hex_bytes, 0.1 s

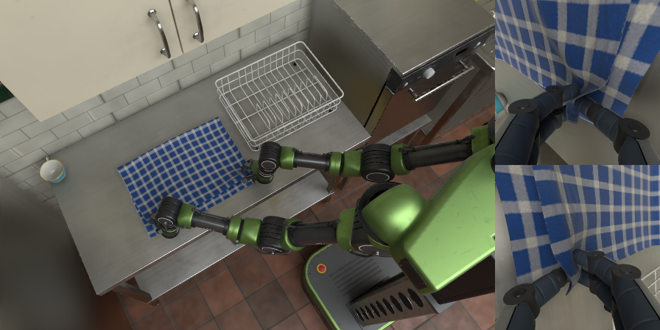R -38 1432 617, -49 77 41, -37 -61 70, 0, tips 0 -5 145, 12 2 147, -12 2 147. L -371 1433 416, -54 76 36, 38 60 -70, 0, tips 0 5 145, 12 -6 148, -12 -5 147. Camera 2360, -2 91 41, 100 3 0

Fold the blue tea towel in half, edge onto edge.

8139007DB78E8467C7FFF8008008008008008008008008007EA6F57DA8567EB7C5FFF800800800800800800800800800
